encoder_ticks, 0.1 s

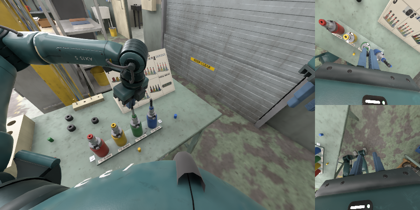R joints 112 67 -88 109 -74 108 -129, 393 -323 1104, 0 -1 -100, -12 -99 1, 31. L joints 105 41 -98 122 -89 100 -35, 385 183 1006, 12 27 -95, 91 -42 0, 8. Torso joints 386. Base. Head 12 46. Camera 108 17 1315, 68 14 -72, 21 -98 0
3321,2812,1048,3289,1203,3281,585,31,3248,2515,930,3441,1036,3184,1651,8,386,0,0,2048,2184,2570

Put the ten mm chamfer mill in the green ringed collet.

3321,2812,1048,3289,1203,3281,585,31,3244,2516,927,3440,1030,3180,1650,0,386,0,0,2048,2183,2569
